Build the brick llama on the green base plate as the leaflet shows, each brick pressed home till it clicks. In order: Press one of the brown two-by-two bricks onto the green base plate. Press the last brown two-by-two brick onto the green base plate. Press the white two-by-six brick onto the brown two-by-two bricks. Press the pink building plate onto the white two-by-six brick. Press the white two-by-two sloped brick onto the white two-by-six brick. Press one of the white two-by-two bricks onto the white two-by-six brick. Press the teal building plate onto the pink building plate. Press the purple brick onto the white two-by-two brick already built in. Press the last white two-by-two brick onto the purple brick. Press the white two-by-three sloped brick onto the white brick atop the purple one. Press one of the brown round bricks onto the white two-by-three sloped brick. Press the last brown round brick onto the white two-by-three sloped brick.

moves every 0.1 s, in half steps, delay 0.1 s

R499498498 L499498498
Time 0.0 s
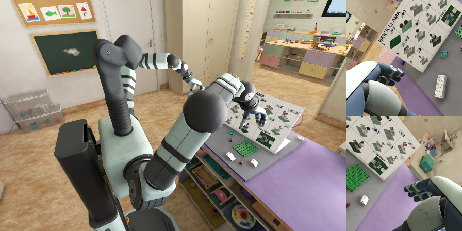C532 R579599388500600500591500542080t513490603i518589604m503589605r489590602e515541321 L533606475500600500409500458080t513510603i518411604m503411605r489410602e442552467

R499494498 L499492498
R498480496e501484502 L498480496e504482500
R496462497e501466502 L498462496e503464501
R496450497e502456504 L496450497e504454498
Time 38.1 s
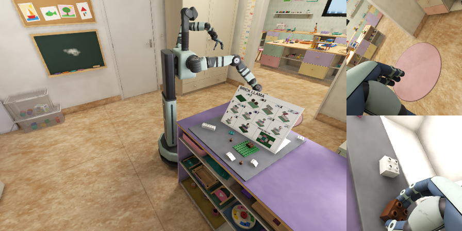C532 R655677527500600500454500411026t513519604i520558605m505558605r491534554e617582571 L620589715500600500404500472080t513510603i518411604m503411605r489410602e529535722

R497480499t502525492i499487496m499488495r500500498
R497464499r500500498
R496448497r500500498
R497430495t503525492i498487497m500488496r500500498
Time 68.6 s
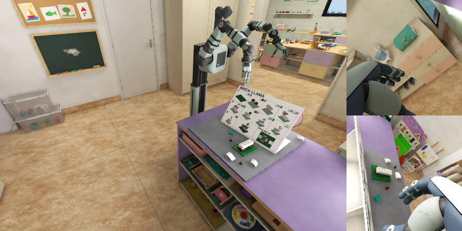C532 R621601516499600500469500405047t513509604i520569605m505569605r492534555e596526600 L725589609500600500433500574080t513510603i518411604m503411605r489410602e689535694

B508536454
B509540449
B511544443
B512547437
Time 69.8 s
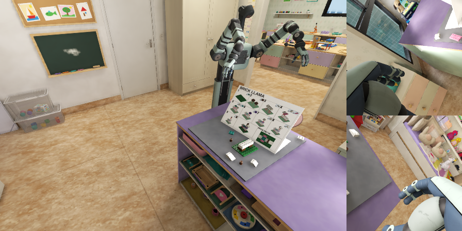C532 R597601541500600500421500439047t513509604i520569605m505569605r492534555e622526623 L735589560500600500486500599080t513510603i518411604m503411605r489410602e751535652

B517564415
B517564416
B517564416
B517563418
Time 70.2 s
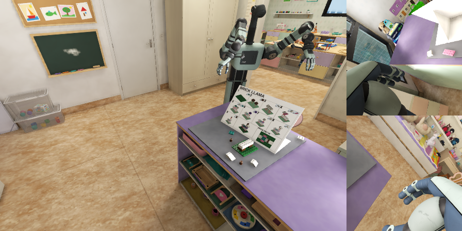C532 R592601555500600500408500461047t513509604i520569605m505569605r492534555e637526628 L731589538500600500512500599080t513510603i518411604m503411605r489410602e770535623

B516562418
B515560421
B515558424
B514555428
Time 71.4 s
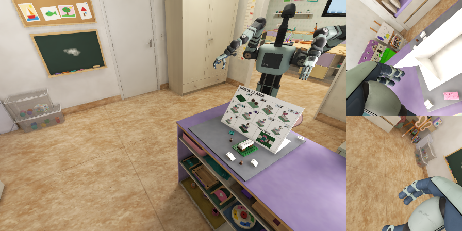C532 R595601589500600501402500519047t513509604i520569605m505569605r492534555e675525624 L700590497500600500565500576080t513510603i518411604m503411605r489410602e779535542

B504518477
B502512484
B501507491
hold
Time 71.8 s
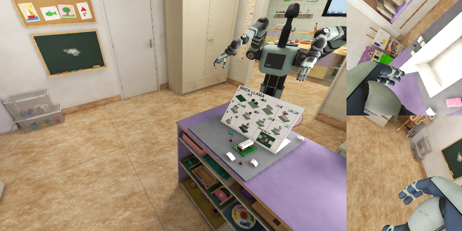C532 R596601592500600501403500524047t513509604i520569605m505569605r492534555e678525623 L696590495500600500569500572080t513510603i518411604m503411605r489410602e778535536

hold
hold
hold
hold
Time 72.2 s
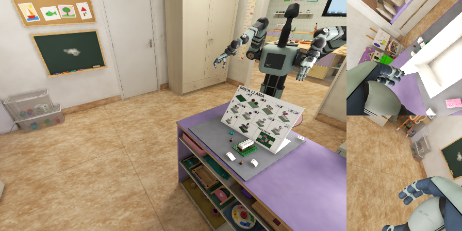C532 R596601592500600500403500524047t513509604i520569605m505569605r492534555e678525622 L696589495500600500569500572080t513510603i518411604m503411605r489410602e778535535

hold
Li499500500m500511500r500504501
Li497500500m500533492r500524499
Li496500500m501547473r501550481
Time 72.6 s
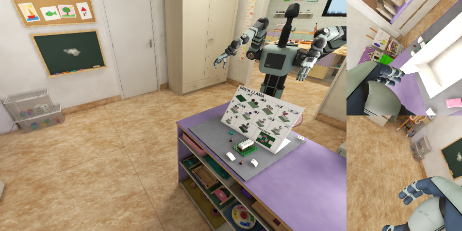C532 R596601592500600501403500524047t513509604i520569605m505569605r492534555e678525622 L696590495500600500569500572079t513510603i517411604m503425604r489418603e778535535

Li496500500m502538461r502549460
Lm502519467r503528457
Lr501507473
hold
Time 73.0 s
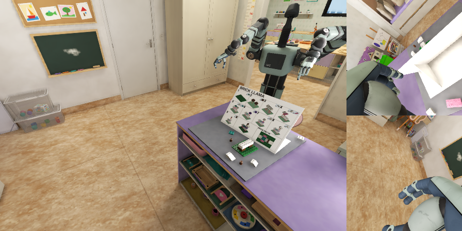C532 R596601592500600501403500524047t513509604i520569605m505569605r492534555e678525622 L696590495500600500569500572060t513511603i513412604m505463564r492466559e778535535

Lr500500496
L499502503t500498501i500503501r500500498
L498512501500504500500t500494501i500506501
L497526499500506500500t500492500i500509496
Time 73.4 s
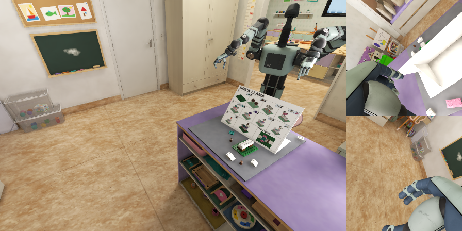C532 R596601592500600501403500524047t513509604i520569605m505569605r492534555e678525622 L696590495500600500570500572058t513510604i513414605m505463563r492466555e778535535

L496542493500508500500t500490496i500510492
L495556489500512500500t500491494i500508489
L493572486500516500500i500506489
L492584484498520501500i500503494
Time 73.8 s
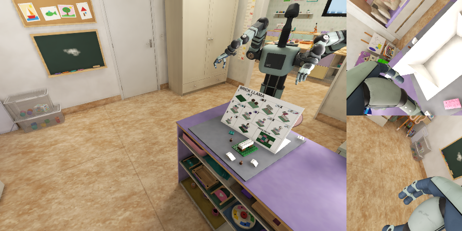C532 R596601592500600501403500524047t513509604i520569605m505569605r492534555e678525622 L695600493500600500575500566036t513494603i513428597m505463563r491466555e778539531

L491592482498522501500t500502491i500503496
L490598480500524500500t499499489i500503499
L489598478500524500500t499498493
L487598478501522502500t500496494i500501500
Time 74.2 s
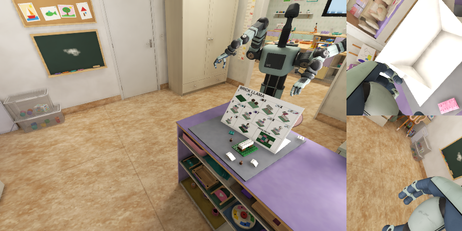C532 R596601592500600501403500524047t513509604i520569605m505569605r492534555e678525622 L692621488501600500585499552033t513494595i513432592m505463563r491466555e776548524

L488598479501522502500t500496497e476560465
L489598481498522501500t500499499i500501499
L489598481498522501500t500497500i500503499m500500499r500500499
L489594481498522501500t501499499i500499500r500500501
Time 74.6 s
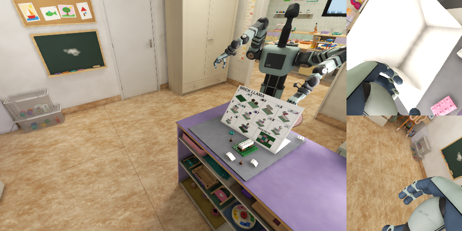C532 R596601592500600501403500524047t513509604i520569605m505569605r492534555e678525622 L689646482500600500593500536029t512490592i513434591m505463563r491466555e769563515

L489588481498518501500t500499500i500501500r501500500
L489578483501514502500t500499499i500498500r500500501
L493564490501510502500i500499500
L497550495498506501500
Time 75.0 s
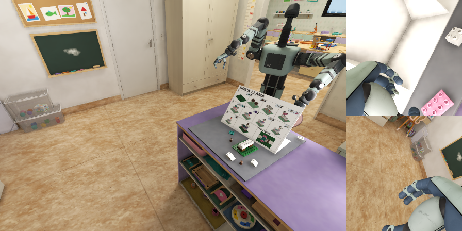C532 R596601592500600501403500524047t513509604i520569605m505569605r492534555e678525622 L687662478500600501597500525027t513489591i513433591m505463562r492466556e763571513

L499536498
L500522500
L499510503500500500500
hold
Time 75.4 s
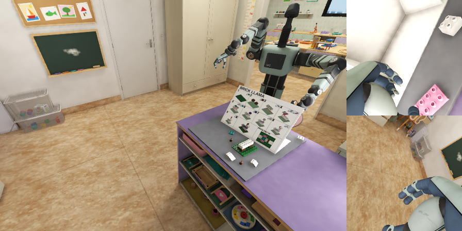C532 R596601592500600501403500524047t513509604i520569605m505569605r492534555e678525622 L687669477500600500597500524027t513488590i513433591m505463562r492466556e759578512

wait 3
L502496504
hold
L502496504
L500496504
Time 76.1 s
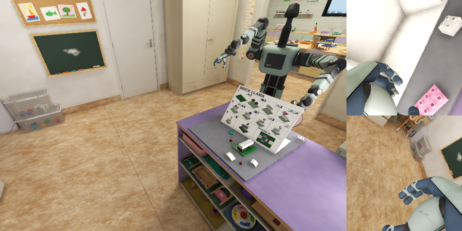C532 R596601592500600501403500524047t513509604i520569605m505569605r492534555e678525622 L687669478500600500597500524027t513488590i513433591m505463562r492466556e759578512

hold
hold
L504508503
L505518502500502500500
L508524503
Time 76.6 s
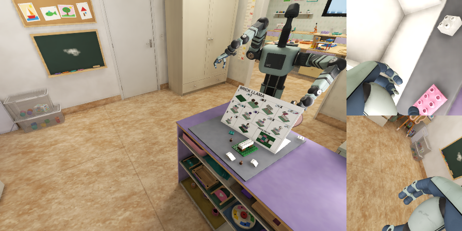C532 R596601592500600501403500524047t513509604i520569605m505569605r492534555e678525622 L687671478500600500597500523027t513488590i513433591m505463562r492466556e759579511

L506524504
L504528503
L502534504
L499528503
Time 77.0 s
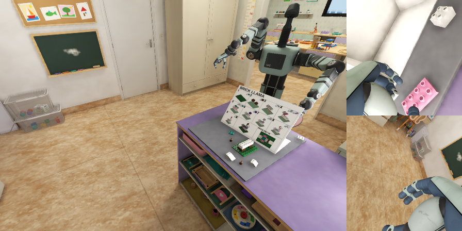C532 R596601592500600501403500524047t513509604i520569605m505569605r492534555e678525622 L688678478500600500597500523027t513488590i513433591m505463562r492466556e758583511

L500520504
L500514504
L501510502
L501506502
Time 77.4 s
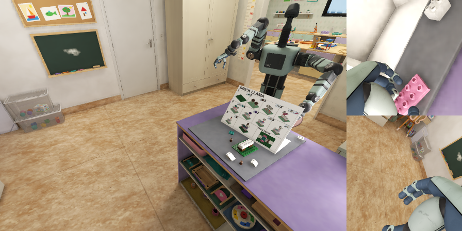C532 R596601592500600501403500524047t513509604i520569605m505569605r492534555e678525622 L688681478500600500597500523027t513488590i513433591m505463562r492466556e757585511

L501502502
L501500502
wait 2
L502500504
L502502504
Li500500501
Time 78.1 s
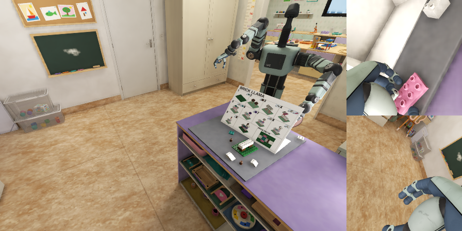C532 R596601592500600501403500524047t513509604i520569605m505569605r492534555e678525622 L688682478500600500597500523027t513488590i513433591m505463562r492466556e757586511

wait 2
Lt501497500i500503500
Lt501496500i501505500
Lt501496500
Lt500497500i500505500
Li500505500
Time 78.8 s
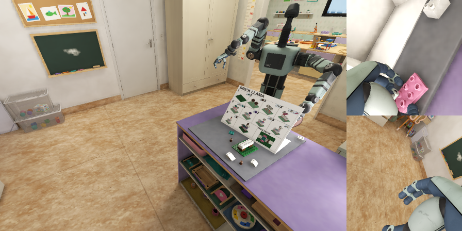C532 R596601592500600501403500524047t513509604i520569605m505569605r492534555e678525622 L688682478500600500597500523021t514484590i514437591m505463562r492466556e757587511

Li500504501
Lt500498500i500504501
Li500500501
L504502503i500502500r500500499
Lt501497499i501504499m500500498r500500497
Lt501495499i501506498m500500497
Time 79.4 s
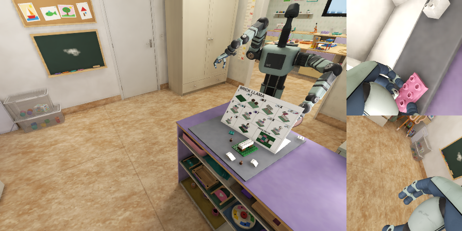C532 R596601592500600501403500524047t513509604i520569605m505569605r492534555e678525622 L688682478500600500597500523018t513482591i514441591m505463562r492466556e757587511

hold
Lt500494498i501507498m500500497r500500498
Lr500500498
Lm500500497r500500498
L502498504r500500498
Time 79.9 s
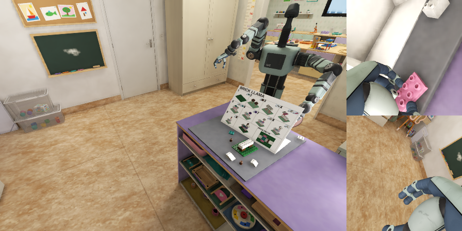C532 R596601592500600501403500524047t513509604i520569605m505569605r492534555e678525622 L688682478500600500597500523016t514481590i514441591m506463558r492466552e757587511

L502496504
L501492502m500500498r500500498e506504499
L501486502e504498500
L500482504e502496499
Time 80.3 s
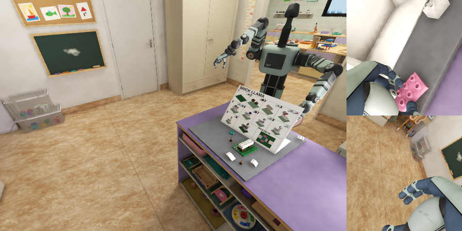C532 R596601592500600501403500524047t513509604i520569605m505569605r492534555e678525622 L689682478500600500597500523016t514481590i514441591m506463555r492466549e758587511

L498480505m500499498r500499498e500492500
L499478503
L501476502
L503466501
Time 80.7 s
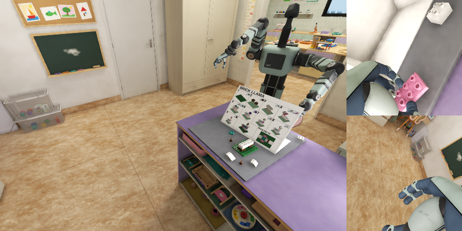C532 R596601592500600501403500524047t513509604i520569605m505569605r492534555e678525622 L689678478500600500597500523016t514481590i514441591m506462553r492465547e759584511

L507454501r500499499
L516442501500496500500
L525430501500494500500
L533418499500492500500
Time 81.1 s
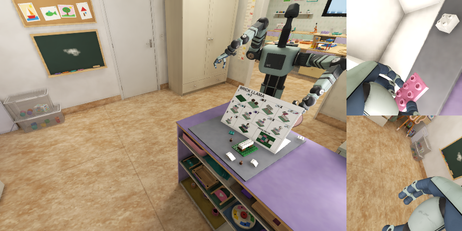C532 R596601592500600501403500524047t513509604i520569605m505569605r492534555e678525622 L691668477500600500597500525016t514481590i514441591m506462553r492464546e763578511

L539408499500488500500
L541404498500484500500
L540402500500482500500
L537402502502480499500e549460523
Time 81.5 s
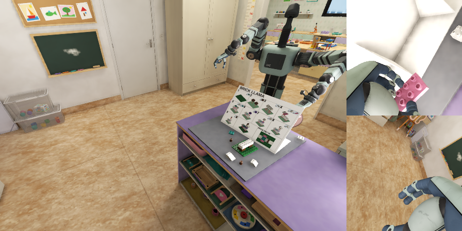C532 R596601592500600501403500524047t513509604i520569605m505569605r492534555e678525622 L699648477499600500594501534016t514481590i514441591m506462553r492464546e775566515

L533402504501476497500e543464524
L531402505499474498500
L531402505499472498500
L534404501500470500500
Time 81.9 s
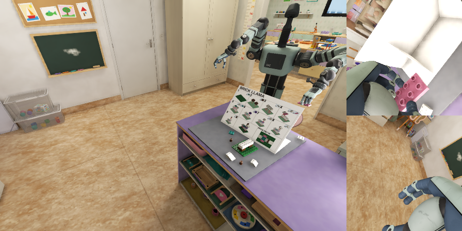C532 R596601592500600501403500524047t513509604i520569605m505569605r492534555e678525622 L707627477499600500586501551016t514481590i514441591m506462553r492464546e786557520

L536410500500468500500
L538418499502468499500
L534428501501472497500
L528442502499478498500
